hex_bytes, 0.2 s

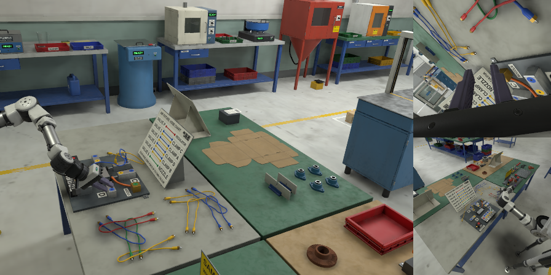R -367 836 1251, 64 69 35, -75 65 10, 26. Base. Camera 1003, 2 43 90, 100 -5 0

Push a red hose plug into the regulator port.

86678188C81A7FE9D7BB3800800800
